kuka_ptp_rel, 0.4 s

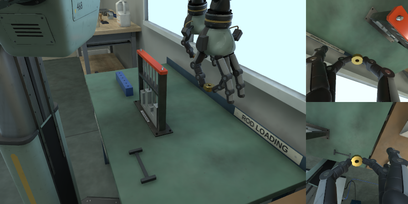R joints 117 19 -114 114 -66 18 -131, 455 -64 322, -1 0 -100, 70 -72 -1, 22, tips 0 -21 144, 23 79 145, 0 19 145, -23 78 145. L joints 122 31 -121 126 -72 8 144, 453 181 322, 10 15 -98, -81 58 0, 23, tips 0 22 144, 23 -78 145, 0 -19 146, -23 -87 141. Torso joints 854. Base. Camera 339 -598 570, -5 87 -49, 100 5 -1

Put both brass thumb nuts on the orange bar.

R: PTP_REL {A1 -0.09, A2 0.29, A3 -0.23, A4 -0.30, A5 0.10, A6 0.07, A7 -0.58}
R: GRIP(7.4)
L: PTP_REL {A1 -0.22, A2 -0.59, A3 0.04, A4 -0.69, A5 0.00, A6 0.21, A7 -0.12}
L: GRIP(8.0)
SET_base({forward -52.7, left 20.6, turn_left 11.89})
